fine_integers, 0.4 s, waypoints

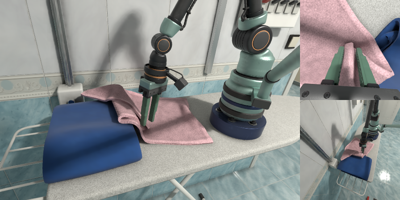R 258 193 929, 9 6 -99, 28 96 9, 27. Camera 69 610 1244, 36 -81 -47, -90 -43 5
25833,19288,92879,4361,30314,1174,2736

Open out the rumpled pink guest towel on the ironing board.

25851,19176,90106,4325,30081,1506,2736
